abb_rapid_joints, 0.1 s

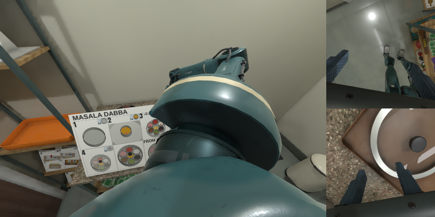R joints 79 102 -110 82 -83 60 -122, 244 -656 931, 1 -1 -100, -99 -16 -1, 52. L joints -26 133 34 94 128 -87 26, 439 330 1263, 0 0 -100, 0 -100 0, 110. Torso joints 507. Base. Head -66 43. Camera 63 -76 1440, 30 -67 -68, -91 -41 0
T_ROB_R: MoveAbsJ [79.5,101.6,-109.6,81.6,-83.0,60.1,-121.5], vmax, fine, tool0;
T_ROB_R: g_MoveTo 52.4;
T_ROB_L: MoveAbsJ [-26.2,133.2,34.1,94.3,127.8,-87.4,26.1], vmax, fine, tool0;
T_ROB_L: g_MoveTo 110.0;
Set_torso [506.8];
Set_base [0.0,0.0,0.0];
Set_head [-66.0,42.9];

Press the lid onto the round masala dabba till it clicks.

T_ROB_R: MoveAbsJ [77.7,106.1,-110.9,80.3,-80.1,57.8,-122.2], vmax, fine, tool0;
Set_base [-0.1,-0.1,0.0];
Set_head [-65.8,43.0];
